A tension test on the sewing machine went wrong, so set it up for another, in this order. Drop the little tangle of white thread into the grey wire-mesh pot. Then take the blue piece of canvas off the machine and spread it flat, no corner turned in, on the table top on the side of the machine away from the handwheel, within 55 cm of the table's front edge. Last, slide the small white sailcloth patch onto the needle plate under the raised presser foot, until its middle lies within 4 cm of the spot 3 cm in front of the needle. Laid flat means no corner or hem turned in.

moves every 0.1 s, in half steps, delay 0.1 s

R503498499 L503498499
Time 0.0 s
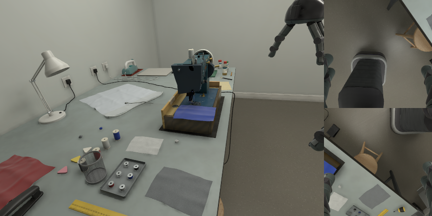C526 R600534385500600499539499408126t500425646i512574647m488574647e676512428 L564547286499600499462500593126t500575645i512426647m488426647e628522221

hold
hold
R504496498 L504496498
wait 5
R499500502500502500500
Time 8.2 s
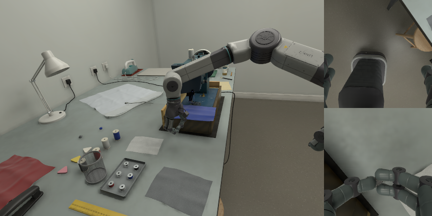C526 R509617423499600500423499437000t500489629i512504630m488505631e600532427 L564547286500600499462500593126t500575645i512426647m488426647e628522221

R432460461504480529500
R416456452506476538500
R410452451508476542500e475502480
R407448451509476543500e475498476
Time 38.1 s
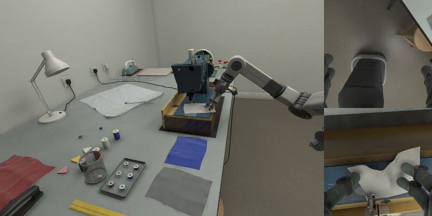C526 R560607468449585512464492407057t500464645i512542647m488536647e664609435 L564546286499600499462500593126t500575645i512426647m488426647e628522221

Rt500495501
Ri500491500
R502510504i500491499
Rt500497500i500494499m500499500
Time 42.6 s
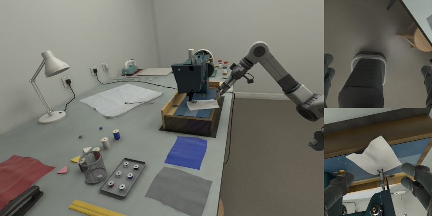C526 R574588465440578519456487411070t500455645i512543646m488543647e671609433 L564546286499600499462500593126t500575645i512426647m488426647e628522221

R501496498
hold
R501496498
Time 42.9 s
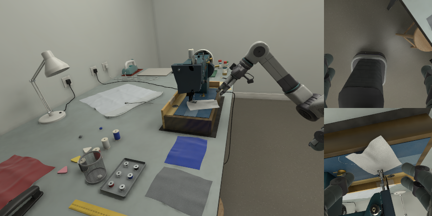C526 R574588465440578519456487411070t500455645i512543646m488543647e671609433 L564546286499600499462500593126t500575645i512426647m488426647e628522221

hold
hold
hold
hold
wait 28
done
